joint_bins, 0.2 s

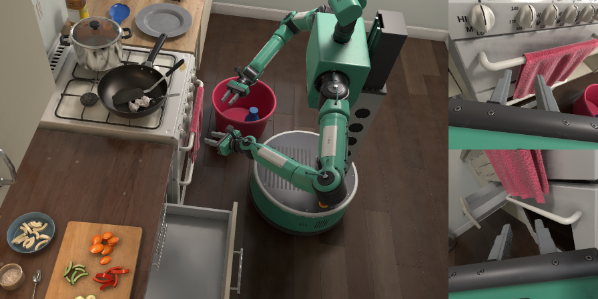R joints 21 51 -68 105 -160 -12 -149, 476 -95 626, 49 86 -17, 83 -52 -21, 36. L joints 83 88 -109 130 5 -14 -107, 521 320 828, 78 -47 -42, -51 -86 1, 36. Torso joints 500. Camera 465 1540 2291, 0 -62 -78, -99 -9 8

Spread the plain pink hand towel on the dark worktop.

128 128 128 128 128 128 128 84 111 126 136 120 75 139 173 84 128
